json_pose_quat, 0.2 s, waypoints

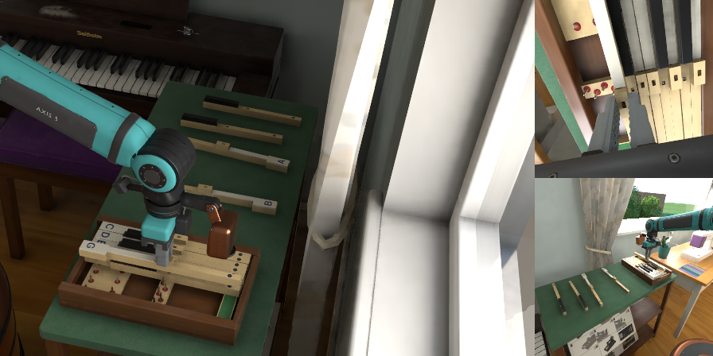R 648 -322 106, 0 0 -100, 37 93 0, 12. Camera 577 -1300 1137, 18 74 -65, 98 -17 9
{"arm": {"position": [0.648, -0.322, 0.106], "rotation": [0.002, 0.190, 0.982, 0.002], "gripper": 0.012}}

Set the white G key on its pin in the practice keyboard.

{"arm": {"position": [0.646, -0.325, 0.104], "rotation": [-0.003, 0.185, 0.983, -0.001], "gripper": 0.000}}
